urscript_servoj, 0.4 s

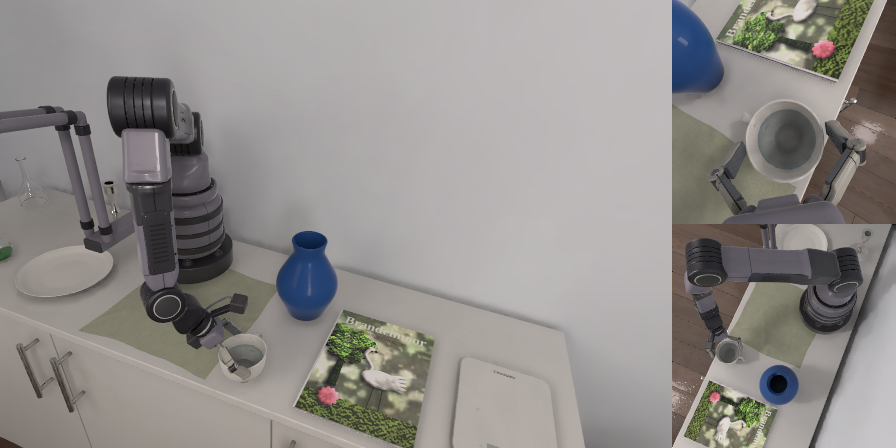R joints 58 61 110 70 39 16, 304 -267 57, 46 38 -80, 63 -78 -1, 92. Camera 597 -736 664, -25 83 -51, 94 33 8
servoj([1.0147, 1.0629, 1.9146, 1.2208, 0.6798, 0.2805])
rq_move(0)

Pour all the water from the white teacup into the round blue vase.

servoj([1.0008, 1.1425, 1.8768, 1.2853, 0.6643, 0.2157])
